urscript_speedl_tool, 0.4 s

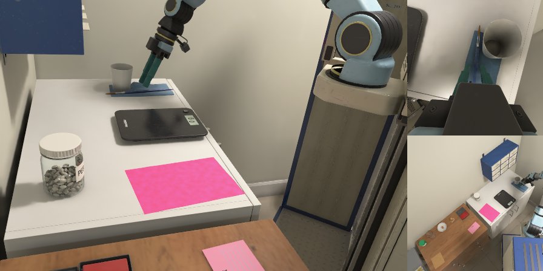R -148 388 1087, -37 91 -20, -47 0 88, 25. Camera 428, 5 46 89, 99 -10 0

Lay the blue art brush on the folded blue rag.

speedl(in_tool([0.009, -0.081, -0.192, 0.00, 0.00, 0.00]), a=5)
rq_move(137)
